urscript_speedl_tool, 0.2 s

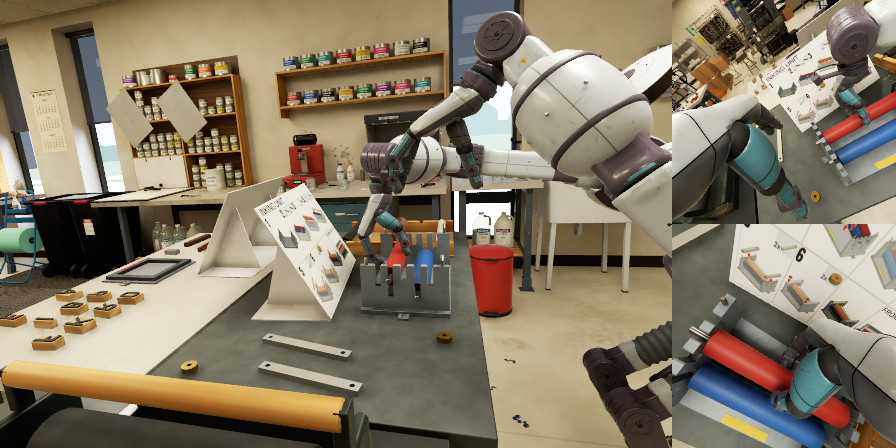R 131 318 980, 54 83 -15, -80 56 22, 37, tips 22 29 153, 31 86 154, 6 87 154. L 184 102 751, 0 100 0, 96 0 -27, 119, tips 21 14 152, 30 -130 154, 6 -130 154. Base. Camera 401, -2 22 98, 100 8 0

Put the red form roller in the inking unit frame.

speedl(in_tool([0.001, 0.056, 0.079, 0.00, 0.00, 0.00]), a=5) # right
rq_move(207) # right
set_thumb([0.000, 0.000, 0.000]) # right
set_index([0.000, 0.000, 0.000]) # right
set_middle([0.000, 0.000, 0.000]) # right
speedl(in_tool([0.000, 0.000, 0.000, 0.00, 0.00, 0.00]), a=5) # left
rq_move(0) # left
set_thumb([0.000, 0.000, 0.000]) # left
set_index([0.000, 0.000, 0.000]) # left
set_middle([0.000, 0.000, 0.000]) # left
set_base([0.000, 0.000, 0.00])
